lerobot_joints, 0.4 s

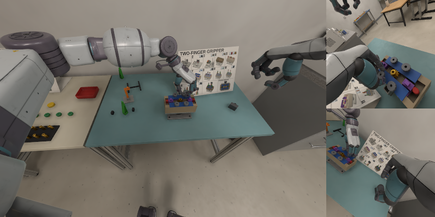R joints 122 77 -82 125 84 -67 25, 614 -297 300, 0 -1 -100, 90 43 0, 13, tips 24 34 133, 26 82 135, 9 54 93. L joints 114 36 -96 96 116 -56 -49, 686 -17 133, 1 -2 -100, 16 99 -2, 16, tips 23 -39 153, 34 -76 154, 9 -76 155. Torso joints 458. Base. Head 11 51. Camera 202 15 561, 62 12 -77, 18 -98 0
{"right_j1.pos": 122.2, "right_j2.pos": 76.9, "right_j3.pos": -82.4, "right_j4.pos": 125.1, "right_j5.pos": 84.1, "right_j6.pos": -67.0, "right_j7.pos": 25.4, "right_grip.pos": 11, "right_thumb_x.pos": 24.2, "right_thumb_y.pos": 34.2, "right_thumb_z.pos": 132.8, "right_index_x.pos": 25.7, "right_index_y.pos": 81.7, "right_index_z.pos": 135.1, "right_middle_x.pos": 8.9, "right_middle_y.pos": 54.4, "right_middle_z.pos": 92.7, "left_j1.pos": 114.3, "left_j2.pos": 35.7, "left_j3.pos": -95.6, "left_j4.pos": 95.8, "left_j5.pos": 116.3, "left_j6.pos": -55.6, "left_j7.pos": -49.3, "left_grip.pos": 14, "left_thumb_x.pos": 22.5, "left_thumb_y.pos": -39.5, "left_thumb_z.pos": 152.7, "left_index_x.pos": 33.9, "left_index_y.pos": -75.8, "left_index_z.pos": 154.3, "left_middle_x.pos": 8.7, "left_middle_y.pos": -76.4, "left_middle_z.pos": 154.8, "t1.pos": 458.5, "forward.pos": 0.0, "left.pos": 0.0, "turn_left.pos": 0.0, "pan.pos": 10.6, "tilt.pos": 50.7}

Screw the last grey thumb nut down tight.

{"right_j1.pos": 122.2, "right_j2.pos": 77.0, "right_j3.pos": -82.4, "right_j4.pos": 125.0, "right_j5.pos": 84.1, "right_j6.pos": -66.9, "right_j7.pos": 25.3, "right_grip.pos": 12, "right_thumb_x.pos": 24.3, "right_thumb_y.pos": 34.2, "right_thumb_z.pos": 132.8, "right_index_x.pos": 25.2, "right_index_y.pos": 82.4, "right_index_z.pos": 135.5, "right_middle_x.pos": 8.9, "right_middle_y.pos": 54.4, "right_middle_z.pos": 92.8, "left_j1.pos": 111.5, "left_j2.pos": 23.4, "left_j3.pos": -91.2, "left_j4.pos": 78.5, "left_j5.pos": 125.0, "left_j6.pos": -88.9, "left_j7.pos": -94.4, "left_grip.pos": 1, "left_thumb_x.pos": 20.4, "left_thumb_y.pos": -55.5, "left_thumb_z.pos": 147.7, "left_index_x.pos": 32.3, "left_index_y.pos": -67.7, "left_index_z.pos": 151.8, "left_middle_x.pos": 8.5, "left_middle_y.pos": -66.6, "left_middle_z.pos": 151.2, "t1.pos": 458.5, "forward.pos": 0.0, "left.pos": 0.0, "turn_left.pos": 0.0, "pan.pos": 10.6, "tilt.pos": 50.7}
